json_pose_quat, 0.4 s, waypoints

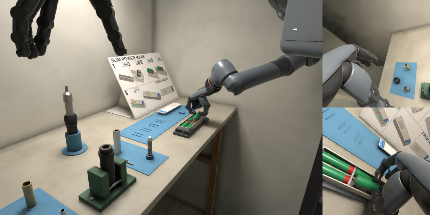R 249 -387 843, -11 -5 -99, 62 -78 -3, 4, tips 17 32 108, 25 59 109, 6 45 63, -14 43 56. L 602 72 1142, 0 0 -100, -100 0 0, 96, tips 17 13 122, 29 -106 123, 6 -107 125, -18 -107 121. Base. Camera 529 403 1159, -14 -93 -33, -99 15 1
{"right": {"position": [0.249, -0.387, 0.843], "rotation": [0.004, 0.943, 0.328, -0.058], "gripper": 0.004, "thumb": [0.017, 0.032, 0.108], "index": [0.025, 0.059, 0.109], "middle": [0.006, 0.045, 0.063], "ring": [-0.014, 0.043, 0.056]}, "left": {"position": [0.602, 0.072, 1.142], "rotation": [0.000, 0.707, -0.707, 0.000], "gripper": 0.096, "thumb": [0.017, 0.013, 0.122], "index": [0.029, -0.106, 0.123], "middle": [0.006, -0.107, 0.125], "ring": [-0.018, -0.107, 0.121]}, "base": [0.000, 0.000, 0.000]}

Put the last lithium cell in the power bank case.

{"right": {"position": [0.247, -0.389, 0.843], "rotation": [0.015, 0.940, 0.331, -0.086], "gripper": 0.000, "thumb": [0.018, 0.040, 0.105], "index": [0.025, 0.052, 0.105]}, "left": {"position": [0.602, 0.073, 1.142]}}
